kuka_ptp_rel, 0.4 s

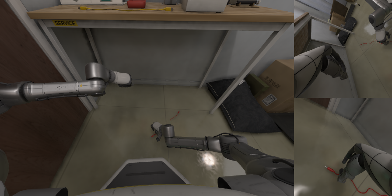R joints 27 34 -82 86 -5 -35 66, 499 -94 78, 0 -1 -100, 84 54 0, 9, tips 17 33 122, 18 69 124, 6 47 80, -11 44 71. L joints 65 62 -74 124 45 -40 -1, 635 101 503, 54 3 -84, -10 99 -3, 0, tips 19 -45 122, 20 -56 123, 7 -49 68, -11 -46 60. Torso joints 243. Base. Head -3 48. Camera 132 -4 940, 67 -4 -75, -5 -100 0

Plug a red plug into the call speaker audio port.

R: PTP_REL {A1 -0.18, A2 -0.39, A3 0.00, A4 -0.63, A5 0.19, A6 0.00, A7 0.10}
R: GRIP(8.7)
